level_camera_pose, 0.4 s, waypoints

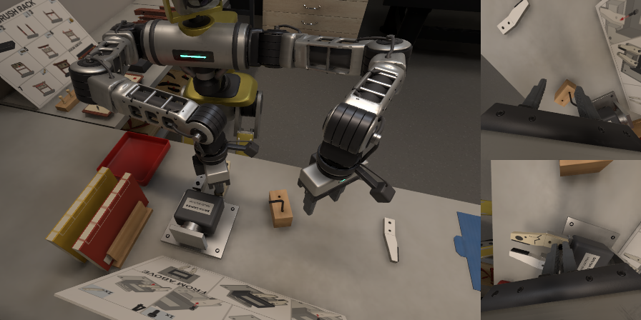R -77 554 374, 0 100 0, 24 0 -97, 9. L 146 486 282, 0 100 0, -89 0 -46, 55. Base. Camera 638, -3 77 63, 100 4 0
R481638343500600500524500403009 L537621321500600500411500454055 B500500500

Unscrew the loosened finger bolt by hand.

R481639343500600500544500410007 L536621321500600500412500453055
